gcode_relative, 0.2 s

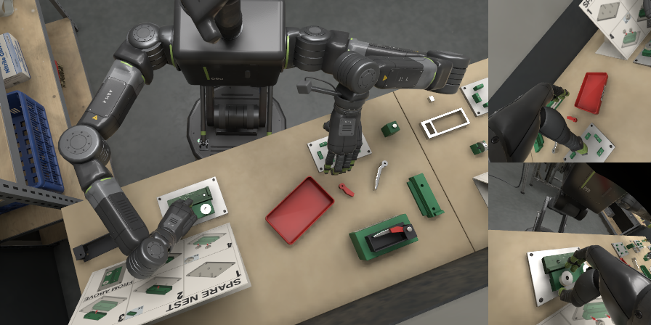R 511 -137 60, 0 0 -100, -91 42 0, 42, tips 15 18 124, 24 75 126, 6 75 126, -10 40 63, -21 39 58. L 340 254 203, 0 0 -100, -100 -2 0, 96, tips 15 12 123, 21 -106 124, 4 -106 125, -13 -107 122, -28 -104 102. Base. Camera 574 45 1009, -23 0 -97, -1 100 0

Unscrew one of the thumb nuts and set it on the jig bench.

T1 G91 G1 X0.0 Y0.2 Z-1.5 A-0.1 B0.0 C-7.4 S41.9
T1 M100 (ring) 0.0 0.0 1.1
T1 M100 (little) 0.2 -0.1 1.0
T2 G91 G1 X0.0 Y0.4 Z-0.1
